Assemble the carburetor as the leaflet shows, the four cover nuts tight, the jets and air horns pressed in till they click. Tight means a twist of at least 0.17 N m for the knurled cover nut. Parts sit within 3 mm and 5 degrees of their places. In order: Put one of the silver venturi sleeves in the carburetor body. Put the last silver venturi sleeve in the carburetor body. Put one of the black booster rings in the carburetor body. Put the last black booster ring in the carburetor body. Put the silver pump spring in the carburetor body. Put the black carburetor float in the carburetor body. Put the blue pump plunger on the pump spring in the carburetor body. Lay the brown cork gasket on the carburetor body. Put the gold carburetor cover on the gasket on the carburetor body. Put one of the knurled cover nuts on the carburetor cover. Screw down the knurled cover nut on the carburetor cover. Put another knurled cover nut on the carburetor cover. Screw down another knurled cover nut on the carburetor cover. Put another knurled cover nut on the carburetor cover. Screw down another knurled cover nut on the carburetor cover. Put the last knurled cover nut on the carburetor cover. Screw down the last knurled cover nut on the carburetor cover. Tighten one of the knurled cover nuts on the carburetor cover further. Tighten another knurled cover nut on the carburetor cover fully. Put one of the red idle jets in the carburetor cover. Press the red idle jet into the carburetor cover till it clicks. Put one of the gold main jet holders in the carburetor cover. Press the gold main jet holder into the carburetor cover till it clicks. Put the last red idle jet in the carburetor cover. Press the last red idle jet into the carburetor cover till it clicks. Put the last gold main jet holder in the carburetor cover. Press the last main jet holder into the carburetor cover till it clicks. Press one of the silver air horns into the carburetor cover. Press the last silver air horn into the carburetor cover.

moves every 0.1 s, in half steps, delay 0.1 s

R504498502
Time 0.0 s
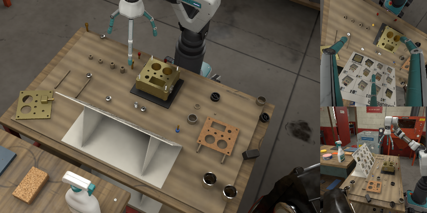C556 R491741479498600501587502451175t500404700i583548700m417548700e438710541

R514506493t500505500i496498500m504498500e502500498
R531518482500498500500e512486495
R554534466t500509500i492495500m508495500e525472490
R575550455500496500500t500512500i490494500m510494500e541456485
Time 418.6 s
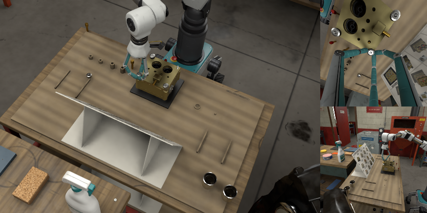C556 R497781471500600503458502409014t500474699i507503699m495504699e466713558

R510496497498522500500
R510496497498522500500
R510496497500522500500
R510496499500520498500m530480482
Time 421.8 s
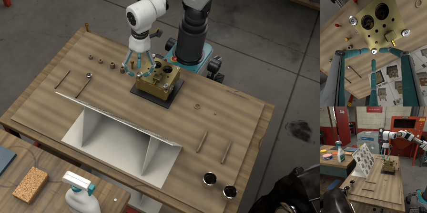C556 R499777474499600503504503400040t500474699i523514699m477513699e464714560

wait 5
R504498500
hold
hold
hold
R502508500
R500518500
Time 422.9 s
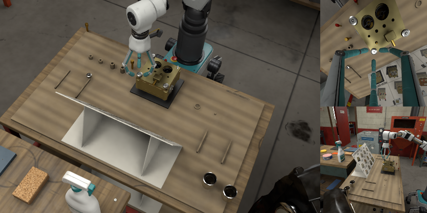C556 R499777474499600503504503400040t500474699i523514699m477513699e464714560

R500524500
R500522500
R502514500
R502510500
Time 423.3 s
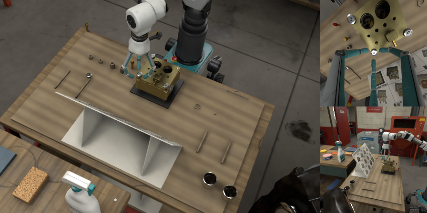C556 R498780474499600503504503400040t500474699i523514699m477513699e463716559

hold
hold
hold
Rt500506500i496497500m505497500
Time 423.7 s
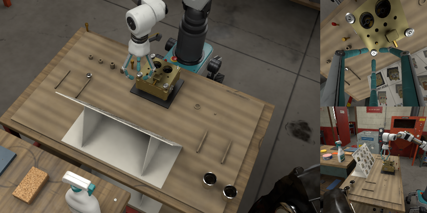C556 R498781473499600503504503400040t500474699i523514699m477513699e463716559

Rt500511500i491494500m509494500
Rt500512500i490494500m510494500
Rt500503499i497498499m503498499
Rt500515495i481489493m517490493
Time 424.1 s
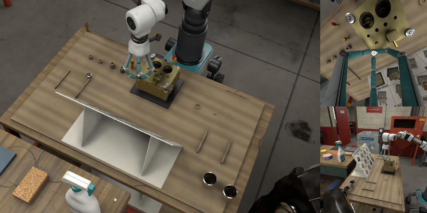C556 R498781474499600503504503400019t500484700i515509700m486508699e463716559

Rt500501500i500499500m503498500
Rt500510497i489492496m508495498
Rt500522492i474483488m521488491
Rt500525490i471481486m524487488
Ri472479486
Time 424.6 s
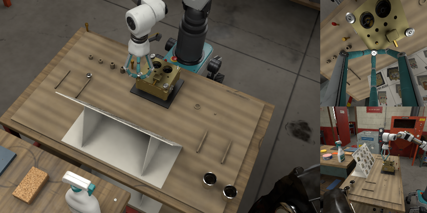C556 R498781474499600503504503400014t500485699i513511699m493505697e463716559

Rt500526489i468476483m525485487
Rt500529488i465473480m528483484
Rt500530487i464472479m529482483
Ri464471479
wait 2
R508496501500502500500i465470479
R512496503500504500500
R514496503500506500500
R516496503500508500500i465469479m529483484
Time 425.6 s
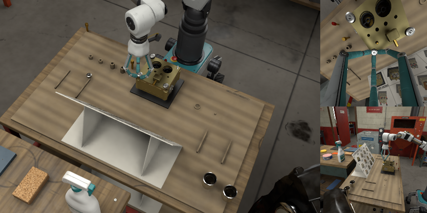C556 R498781473499600503503503400013t500486698i513510699m493504697e463716559

R518496503500508500500
R518498503500508500500
R518498503500506500500
Ri466469479
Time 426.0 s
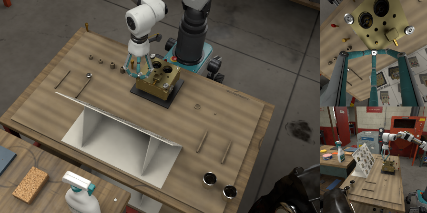C556 R498781474499600503499503400014t500486698i514510699m493505697e463716559

hold
hold
R518496501500506500500
R520496501500512500500i466468479m528482484
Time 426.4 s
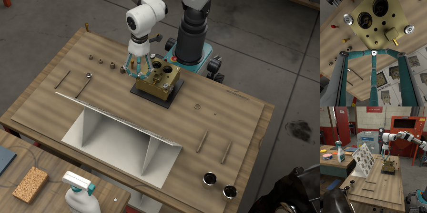C556 R498781474499600502497502400014t500486698i514510699m493505697e463715559

R520496501500516498500
R520496501500518498500
R522496501500518498500
R522496501500518498500t501530488m526482485
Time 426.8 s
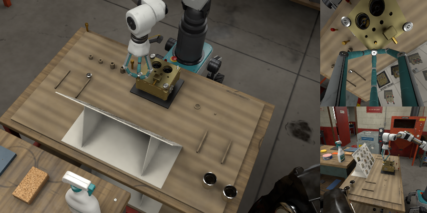C556 R498781474499600503488502401015t500485699i514509699m493506697e463715559

R518496501500514500500e508496495
Ri465470478m527480484
hold
hold
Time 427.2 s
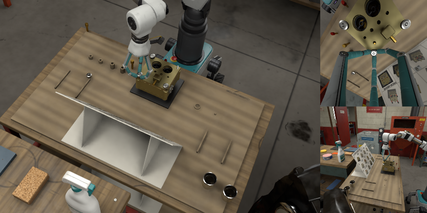C556 R498781474499600503482503402015t500485699i514508699m493507697e464714559

hold
R520498499498516498500t501530488i465471479m526479484
R520498499498532498500
R520498497498546498500
R520498495500550498500t501530487m525477484
